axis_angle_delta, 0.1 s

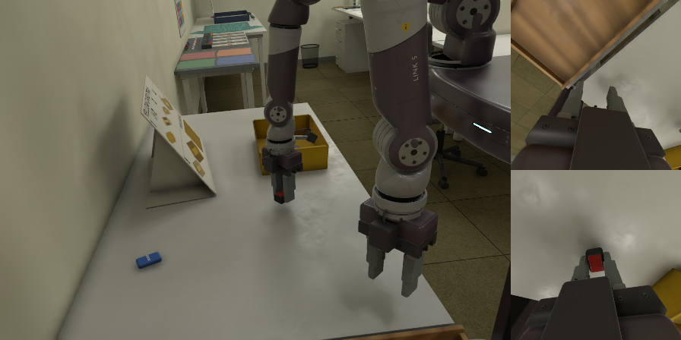R 430 -250 38, 0 0 -100, 57 -82 0, 29. L 320 170 119, 0 0 -100, 61 -79 0, 46. Base. Camera 531 629 556, -4 -89 -45, -99 8 -8

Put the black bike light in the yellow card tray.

right position: -0.2 -0.7 2.3; rotation: 0.06 0.41 -0.91 0.3; gripper: 2.5
left position: 0.0 0.0 0.0
base: 0.0 0.0 0.0
